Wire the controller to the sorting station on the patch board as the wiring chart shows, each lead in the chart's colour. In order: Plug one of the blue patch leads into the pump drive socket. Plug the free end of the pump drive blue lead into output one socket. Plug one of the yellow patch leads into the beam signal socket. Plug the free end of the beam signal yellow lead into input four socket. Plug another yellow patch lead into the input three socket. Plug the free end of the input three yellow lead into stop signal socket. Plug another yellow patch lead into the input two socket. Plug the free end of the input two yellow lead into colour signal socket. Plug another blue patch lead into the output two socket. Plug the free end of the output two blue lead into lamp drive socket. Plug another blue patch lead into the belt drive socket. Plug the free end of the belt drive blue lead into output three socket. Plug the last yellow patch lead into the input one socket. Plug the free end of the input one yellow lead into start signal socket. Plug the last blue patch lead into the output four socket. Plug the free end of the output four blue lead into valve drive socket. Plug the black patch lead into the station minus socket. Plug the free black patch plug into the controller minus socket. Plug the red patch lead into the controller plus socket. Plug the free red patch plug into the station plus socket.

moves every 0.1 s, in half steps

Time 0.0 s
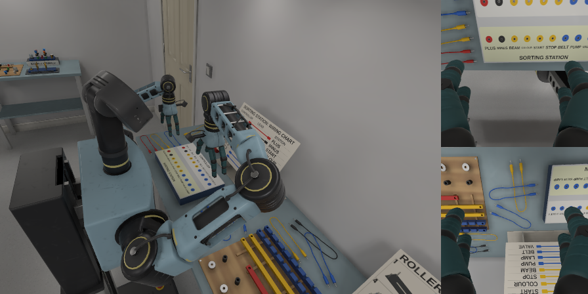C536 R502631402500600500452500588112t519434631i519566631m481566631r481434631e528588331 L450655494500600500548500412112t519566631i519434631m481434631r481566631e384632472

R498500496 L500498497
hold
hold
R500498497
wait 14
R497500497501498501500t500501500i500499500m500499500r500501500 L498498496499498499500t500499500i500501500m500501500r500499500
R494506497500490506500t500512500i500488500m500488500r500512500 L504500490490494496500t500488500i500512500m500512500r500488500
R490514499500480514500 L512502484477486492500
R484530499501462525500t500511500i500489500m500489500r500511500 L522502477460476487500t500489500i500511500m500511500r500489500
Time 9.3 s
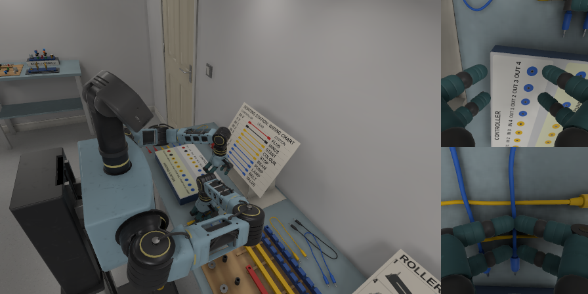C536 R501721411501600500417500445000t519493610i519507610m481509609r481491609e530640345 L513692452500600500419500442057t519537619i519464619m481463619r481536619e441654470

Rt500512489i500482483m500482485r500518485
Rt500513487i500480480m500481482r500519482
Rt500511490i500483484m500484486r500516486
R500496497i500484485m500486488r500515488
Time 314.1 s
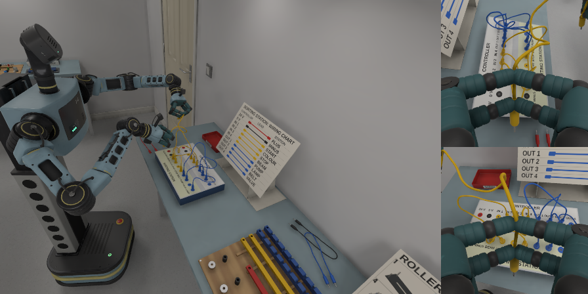C536 R455655468564550558563508423000t519494609i519506608m481506608r481494608e398652369 L463656518531559425414485452000t519504609i519494609m481494609r481506609e373636580

R478558509537512464500t500508494i500489491m500489491r500511491 L528624502443526438500
R475558509533516462500t500509492i500487489m500487489r500513489 L518632484442502439500
R475560509526518461500t500510491i500486487m500485487r500515487 L516630471445482448500e463630449
R478558509517520461500t500511490i500484485m500484485r500516485 L520606456458476466500e480606440
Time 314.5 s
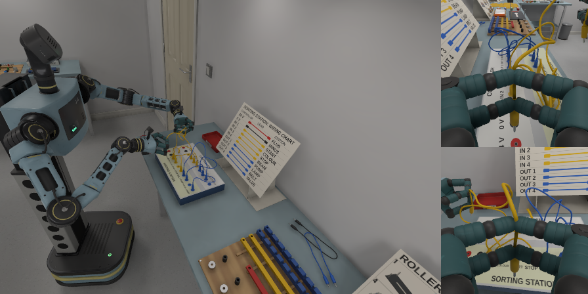C536 R452664470578523558558509419000t519495608i519506608m481506608r481494608e385668368 L468678515543517411410500456000t519504609i519495609m481494609r481506609e369658574

R480556509510520466500t500512489i500483483m500482483r500518483e412592546 L527576443473480482500e501574438
R482548508503516473500i500482483m500482482r500518482e421576546 L529544434486490492500i500520480e521544446
R485542505499512480500t500513488e429560543 L528522436
R489532503498508487500e446542534 L522508444499498499500
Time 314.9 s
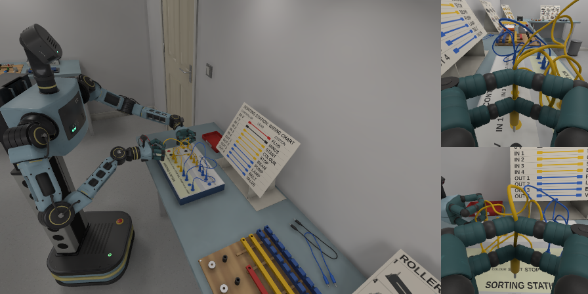C536 R449672471585509552552502414000t519495608i519505608m481506608r481494608e371681375 L473686505549506413413500451000t519504609i519495609m481494609r481506609e371668564

R493524502498506490500t500511491i500485487m500484486r500515486e458528527 L518502454
R494512500t500508493i500489491m500488490r500512490e475516518 L510500471
Rt500506495i500492494m500491493r500509493e489508509 Lt500489490i500517484m500516485r500484485
R497500500 Lt500491493i500514489m500512490r500488490
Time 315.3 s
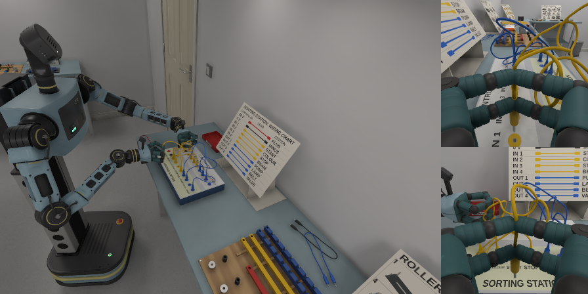C536 R449675471586507550550500413000t519494609i519506608m481506608r481494608e365685378 L475686501550506413413500450000t519504608i519495609m481494609r481506609e374669561

Lt500493495i500511492m500509493r500491493
Lt500492494i500513490m500511491r500489491
L499498499t500491492i500515487m500513488r500487488
Lt500489490i500517484m500516485r500484485
L494508503t500488489i500519482m500517483r500483483
